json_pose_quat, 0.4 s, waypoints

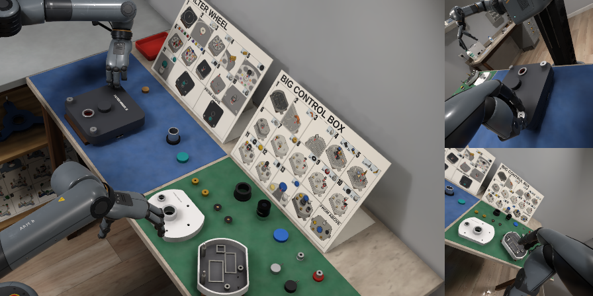R 466 -317 1095, 0 0 -100, 100 0 0, 96, tips 17 -13 122, 29 106 123, 6 107 125, -18 107 121. L 590 370 927, 0 0 -100, 37 93 -1, 8, tips 18 -34 123, 25 -62 124, 6 -55 124, -14 -42 57. Base. Camera 291 -1117 2180, 30 64 -71, 93 -35 8
{"right": {"position": [0.466, -0.317, 1.095], "rotation": [0.000, -0.707, -0.707, 0.001], "gripper": 0.096, "thumb": [0.017, -0.013, 0.122], "index": [0.029, 0.106, 0.123], "middle": [0.006, 0.107, 0.125], "ring": [-0.018, 0.107, 0.121]}, "left": {"position": [0.590, 0.370, 0.927], "rotation": [0.001, -0.187, -0.982, 0.003], "gripper": 0.008, "thumb": [0.018, -0.034, 0.123], "index": [0.025, -0.062, 0.124], "middle": [0.006, -0.055, 0.124], "ring": [-0.014, -0.042, 0.057]}, "base": [0.000, 0.000, 0.000]}

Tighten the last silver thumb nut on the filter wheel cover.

{"right": {"position": [0.465, -0.317, 1.095], "rotation": [0.000, -0.707, -0.707, 0.000]}, "left": {"position": [0.589, 0.370, 0.928], "rotation": [0.002, -0.253, -0.967, 0.000], "gripper": 0.000, "thumb": [0.022, -0.069, 0.104], "index": [0.023, -0.040, 0.115], "middle": [0.006, -0.041, 0.115], "ring": [-0.013, -0.042, 0.057]}}
